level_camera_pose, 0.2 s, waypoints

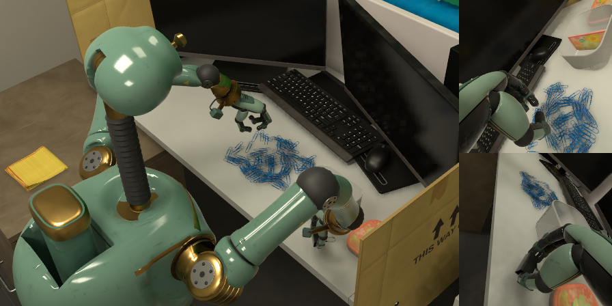R 118 1091 914, -17 98 -1, -6 0 100, 28, tips 13 20 104, 18 60 105, 4 60 105. L -13 986 1178, 0 100 0, -98 0 -20, 4, tips 15 -28 91, 15 -51 92, 6 -36 62. Camera 1888, -5 67 74, 100 8 0
R530773479483598499494500600028t500500500i500500500m500500500 L497747544500600500402500480004t500500500i500500500m500500500

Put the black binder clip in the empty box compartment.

R529764479482598498494500600013t501511498i500492499m500496499
